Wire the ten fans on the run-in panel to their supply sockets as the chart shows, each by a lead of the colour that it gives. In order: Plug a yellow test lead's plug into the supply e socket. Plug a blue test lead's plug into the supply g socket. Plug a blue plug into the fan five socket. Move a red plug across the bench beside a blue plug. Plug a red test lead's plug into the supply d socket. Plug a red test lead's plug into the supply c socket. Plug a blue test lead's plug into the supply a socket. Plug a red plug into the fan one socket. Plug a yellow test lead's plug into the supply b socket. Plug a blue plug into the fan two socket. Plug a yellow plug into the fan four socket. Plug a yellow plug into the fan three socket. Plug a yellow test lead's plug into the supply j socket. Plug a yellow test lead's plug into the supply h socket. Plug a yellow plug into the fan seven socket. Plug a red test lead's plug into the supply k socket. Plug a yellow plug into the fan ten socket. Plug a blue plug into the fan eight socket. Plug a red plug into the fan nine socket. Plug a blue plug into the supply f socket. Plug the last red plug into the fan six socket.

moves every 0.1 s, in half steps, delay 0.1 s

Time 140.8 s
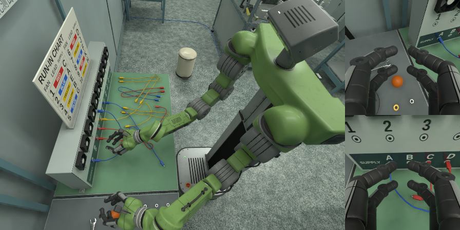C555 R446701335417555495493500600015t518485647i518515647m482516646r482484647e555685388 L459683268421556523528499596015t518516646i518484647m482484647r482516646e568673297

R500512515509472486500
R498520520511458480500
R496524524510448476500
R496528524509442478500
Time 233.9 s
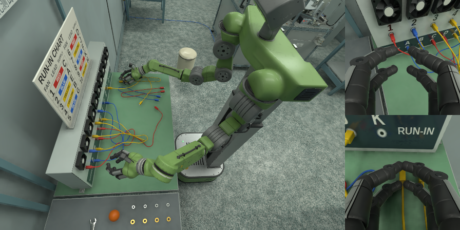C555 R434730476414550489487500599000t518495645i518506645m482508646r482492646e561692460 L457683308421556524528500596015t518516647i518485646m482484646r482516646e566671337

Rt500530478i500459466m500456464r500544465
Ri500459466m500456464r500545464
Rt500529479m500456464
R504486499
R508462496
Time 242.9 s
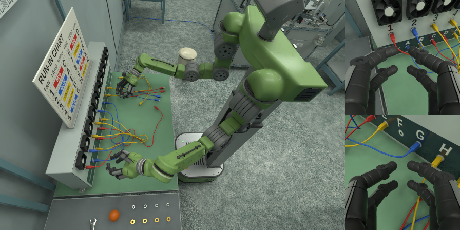C555 R441717429451560436422503563015t518484647i518515647m482515647r482484647e548682458 L457683308421556524528500596015t518516647i518485646m482484646r482516646e566671337

R586524521485464514500
R615518516491478510500
R624508513494488504500
R609504508496494501500
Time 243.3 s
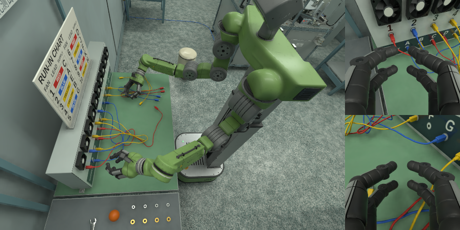C555 R459723433465548420408500540015t518484647i518515647m482515647r482484647e558687461 L456683308421556524528500596015t518516647i518485646m482484646r482516646e566671337

R580504505498494499500
R544504501
hold
hold
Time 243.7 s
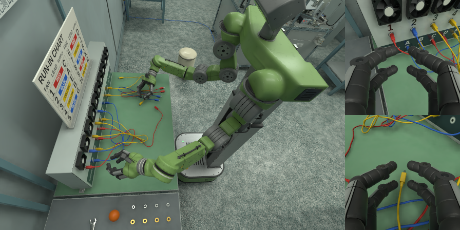C555 R474723434467547418407499537015t518484647i518515647m482515647r482484647e566687459 L457683308421556524528500596015t518516647i518485646m482484646r482516646e565671337

hold
R502512494
R500526487503502499500
R497532482
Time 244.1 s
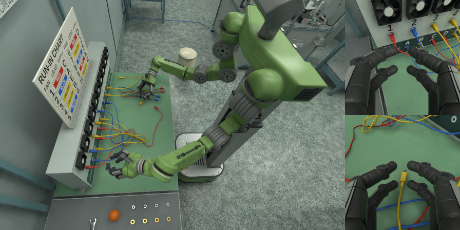C555 R473725433468547418407500537015t518484647i518515647m482515647r482484647e566687459 L456683308421556524528500596015t518516647i518485646m482484646r482516646e565671337

R497530484503502499500
R499518491
hold
R504502501
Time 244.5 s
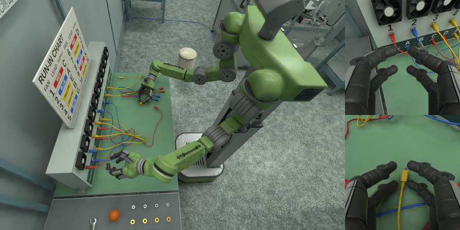C555 R472730430467549419407500538015t518484647i518515647m482515646r482484647e566689458 L457683308421556524528500596015t518516647i518485646m482484646r482516646e565671337

Rt500503500i500497500m500497500r500503500
Rt500505500i500495500m500495500r500505500
R502502501t500505500i500494500r500505500
Rt500505500i500494500m500494500r500505500
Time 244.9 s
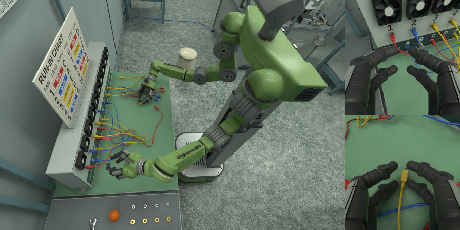C555 R472730430467549419407500538008t518488647i518512647m482514647r482487647e566689458 L457683308421556524528500596015t518516647i518485646m482484646r482516646e566671337

Rt500505500i500494500m500494500r500505500
Rt500505500i500494500m500494500r500506500
Rt500501500i500498499m500497499r500502499
Rt500507496i500487493m500485493r500513493
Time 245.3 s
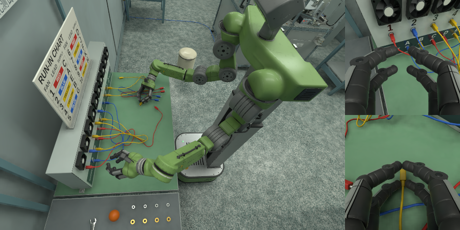C555 R472730431467549419408500538000t518493647i518507647m482511648r482491648e566689458 L457683308421556524528500596015t518516647i518485646m482484646r482516646e565671337

Rt500519488i500472481m500470481r500529482
Rt500530480i500459468m500456467r500542468
Rt500531478i500457465m500454464r500544465
hold
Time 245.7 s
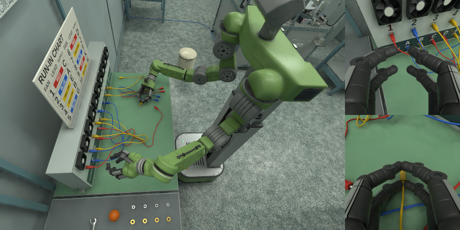C555 R472730430467549419407500538000t518495645i518504645m482509646r482493646e566689458 L457683308421556524528500596015t518516647i518485646m482484646r482516646e566671337

hold
R497472501501502498500
R484446503503504499500i500458465m500455464
R444442497506512496500
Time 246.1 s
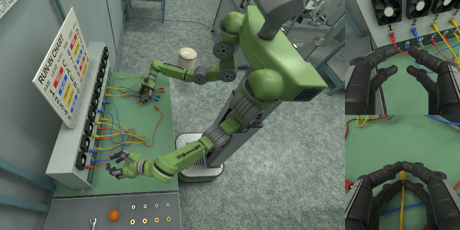C555 R471727431466549420408501539000t518495645i518504645m482508646r482493646e566688458 L457683308421556524528500596015t518516647i518485646m482484646r482516646e566671337

R405458488509520492500
R383464485511526493500
R381466485511532493500
R399462482511540493500
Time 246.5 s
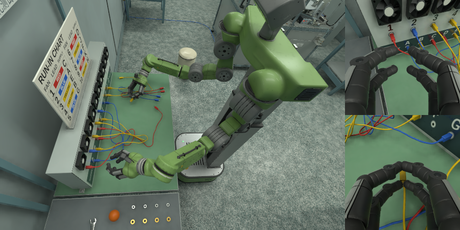C555 R455719429460555427413502549000t518495645i518504645m482508646r482493646e555684459 L457683308421556524528500596015t518516647i518485646m482484646r482516646e566671337

R426458482513550494500
R461454485511558497500
R487452487508560502500
R502454488504562508500
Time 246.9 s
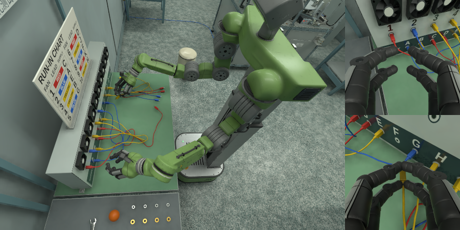C555 R437711426440563451438501579000t518495645i518504645m482508646r482493646e553680453 L456683308421556524528500596015t518516647i518485646m482484646r482516646e566671337

R506456489501562511500
R506456489497560516500
R503456490494556519500
R494462492494544519500
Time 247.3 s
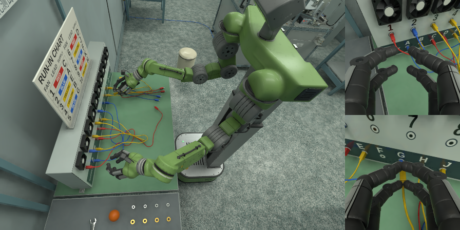C555 R437701424420557481476499597000t518495645i518504645m482508646r482493646e562680449 L457683308421556524528500596015t518516647i518485646m482484646r482516646e566671337

R484468491494532517500
R487480496497518510500
hold
hold
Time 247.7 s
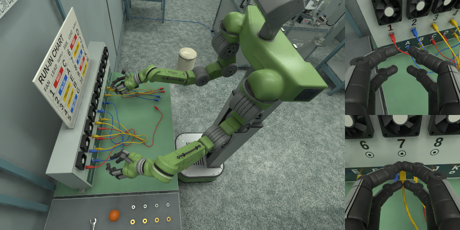C555 R434696423413549496496501600000t518495645i518504645m482508646r482493646e561681447 L457683308421556524528500596015t518516647i518485646m482484646r482516646e565671337

R504498501
R502498501
R488498498
R473498498
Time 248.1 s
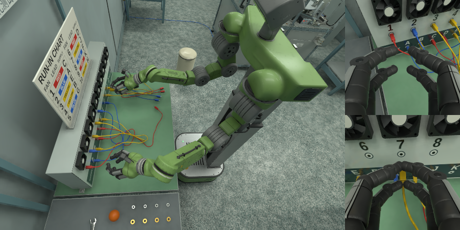C555 R434696423413549496496500600000t518495645i518504645m482508646r482493646e560681446 L457683308421556524528500596015t518516647i518485646m482484646r482516646e566671337

R467498498
R469500498501498498500
R477498499
R487496502
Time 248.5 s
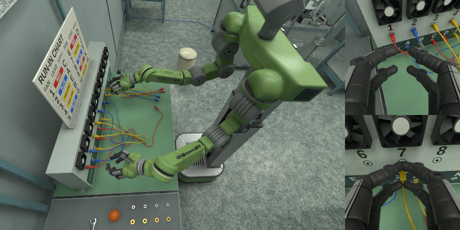C555 R428696422413550496495500600000t518495645i518504645m482508646r482493646e555680445 L456683308421556524528500596015t518516647i518485646m482484646r482516646e566671337

R491496501
R491498501
hold
hold
